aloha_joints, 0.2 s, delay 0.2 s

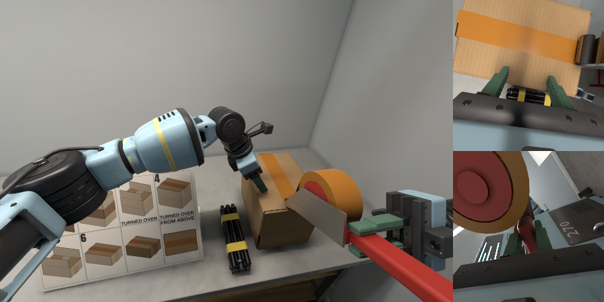R joints 31 54 2 125 145 -72 58, 329 -200 1105, -17 99 1, -50 -8 -86, 24. L joints 111 7 -81 72 91 -70 -18, 566 -95 1006, 9 -47 -88, -99 -14 -3, 70. Torso joints 432. Base. Head 0 34. Camera 187 0 1361, 83 0 -56, 0 -100 0
[1.929, 0.125, -1.410, 1.261, 1.596, -1.220, -0.322, 0.64, 0.533, 0.950, 0.030, 2.180, 2.527, -1.248, 1.016, 0.21, 0.432, 0.000, 0.000, 0.000, -0.001, 0.599]

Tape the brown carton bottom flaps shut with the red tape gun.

[1.930, 0.123, -1.410, 1.256, 1.597, -1.221, -0.325, 0.64, 0.478, 0.935, 0.004, 2.148, 2.494, -1.274, 0.984, 0.00, 0.432, 0.000, 0.000, 0.000, -0.002, 0.600]
